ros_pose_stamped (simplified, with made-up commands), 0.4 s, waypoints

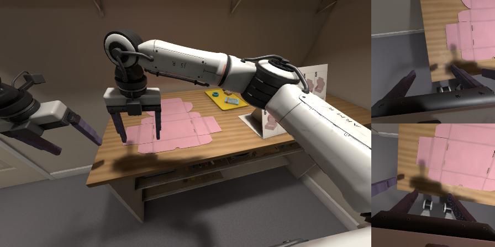R 471 51 956, 4 11 -99, -2 -99 -11, 96. L 495 258 939, 20 -8 -98, -1 -100 8, 118. Base. Head -14 40. Camera 152 -21 1258, 74 -19 -65, -25 -97 0
right_pose: {position: {x: 0.4705, y: 0.0509, z: 0.9559}, orientation: {x: -0.998, y: 0.011, z: -0.020, w: 0.054}}
right_gripper: {position: 0.0960}
left_pose: {position: {x: 0.4954, y: 0.2575, z: 0.9394}, orientation: {x: 0.994, y: 0.000, z: 0.102, w: 0.042}}
left_gripper: {position: 0.1176}
base: {forward: 0.0000, left: 0.0000, turn_left: 0.000}
head: {pan: -0.249, tilt: 0.701}

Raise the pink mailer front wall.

right_pose: {position: {x: 0.5479, y: -0.0100, z: 0.9259}, orientation: {x: -0.986, y: 0.027, z: -0.056, w: 0.153}}
right_gripper: {position: 0.0164}
left_pose: {position: {x: 0.5388, y: 0.1846, z: 0.9194}, orientation: {x: 0.994, y: 0.005, z: 0.103, w: 0.046}}
left_gripper: {position: 0.0373}
base: {forward: -0.0001, left: 0.0000, turn_left: 0.000}
